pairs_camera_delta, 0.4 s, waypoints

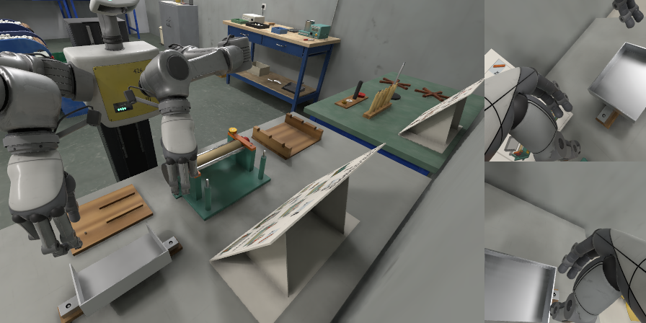R -304 121 418, -8 77 63, 34 61 -71, 44, tips 14 21 134, 25 81 136, 7 81 135, -11 43 71. L -148 42 537, -8 77 63, -34 -62 71, 43, tips 14 -21 134, 26 -80 135, 7 -80 135, -11 -44 71. Base. Camera 554, 7 -78 -62

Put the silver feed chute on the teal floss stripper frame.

R: position x=-28 y=+70 z=-33 rotation rx=+0.9 ry=-15.0 rz=-13.3 grip=+1 thumb thumb_x=+0 thumb_y=+1 thumb_z=+0 index index_x=+0 index_y=+0 index_z=+0 middle middle_x=-1 middle_y=+0 middle_z=+1 ring ring_x=+0 ring_y=+0 ring_z=+0 | L: position x=-27 y=+73 z=-32 rotation rx=+0.6 ry=-15.3 rz=-13.3 grip=+1 thumb thumb_x=+0 thumb_y=+0 thumb_z=+0 ring ring_x=+0 ring_y=+0 ring_z=+0 | base forward=+0 left=+0 turn_left=+0.0
